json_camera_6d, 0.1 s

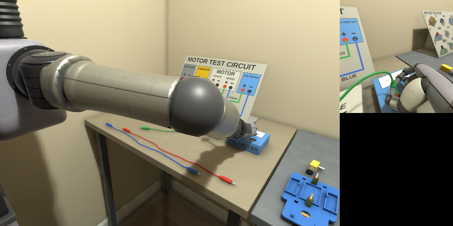R 260 60 739, 2 22 98, 100 -3 -2, 3, tips 16 27 91, 17 47 91, 6 37 53, -8 36 47. Base. Camera 404, 1 -92 -39
{"arm": {"position": [0.260, 0.060, 0.739], "rotation": [-0.020, -0.975, 0.221, 0.999, -0.025, -0.020], "gripper": 0.003, "thumb": [0.016, 0.027, 0.091], "index": [0.017, 0.047, 0.091], "middle": [0.006, 0.037, 0.053], "ring": [-0.008, 0.036, 0.047]}, "base": [0.000, 0.000, 0.000]}

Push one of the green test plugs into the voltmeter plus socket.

{"arm": {"position": [0.261, 0.061, 0.739], "rotation": [-0.019, -0.975, 0.222, 1.000, -0.024, -0.020], "gripper": 0.000, "thumb": [0.017, 0.040, 0.084], "index": [0.019, 0.035, 0.083], "middle": [0.006, 0.037, 0.053], "ring": [-0.008, 0.036, 0.047]}, "base": [0.000, 0.000, 0.000]}
